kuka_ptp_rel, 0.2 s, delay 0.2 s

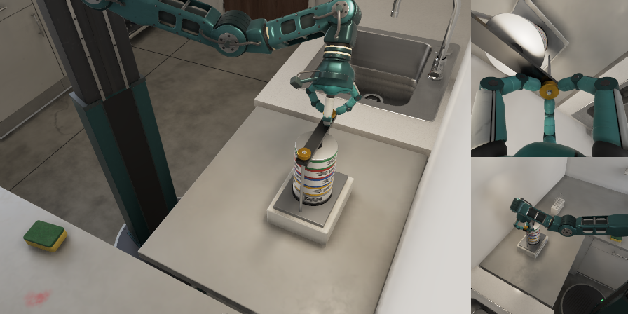R joints -34 65 47 -42 -108 -102, 599 262 270, 0 1 -100, -51 86 0, 31, tips 0 -24 136, 20 12 136, -20 11 136. Torso joints 817. Base. Camera 1064 -404 932, -56 43 -71, 66 74 -7

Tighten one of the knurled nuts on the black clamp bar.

PTP_REL {A1 1.49, A2 -4.49, A3 9.84, A4 10.33, A5 6.63, A6 -20.27}
GRIP(31.6)
SET_thumb({thumb_x 0.0, thumb_y 1.1, thumb_z 0.0})
SET_index({index_x -0.2, index_y 0.1, index_z 1.1})
